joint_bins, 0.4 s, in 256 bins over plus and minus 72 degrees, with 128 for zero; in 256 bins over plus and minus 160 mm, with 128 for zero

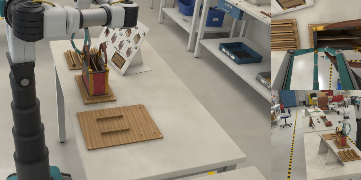R joints 86 -7 -94 87 -94 86 44, 338 228 160, 0 0 -100, -64 -77 0, 13, tips 0 -13 198, 12 7 199, -10 5 198. Torso joints 479. Base. Camera -138 -1256 909, 41 75 -53, 90 -43 8

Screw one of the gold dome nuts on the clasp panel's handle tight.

128 128 128 128 128 128 109 24 128 120 130 137 133 131 120 134 131 128 128 128 128
